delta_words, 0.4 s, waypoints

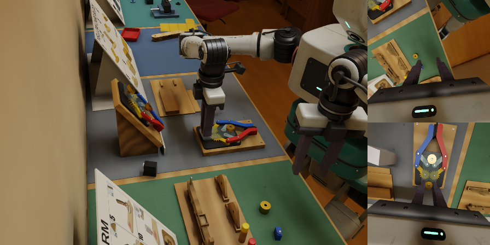R 96 644 757, 1 100 1, 20 0 -98, 24. L 311 542 510, 0 100 0, 100 0 -5, 50. Base. Camera 700, 3 64 77, 100 -5 0

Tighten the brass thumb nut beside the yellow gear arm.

R right 0 cw 37 close 4 B500500500
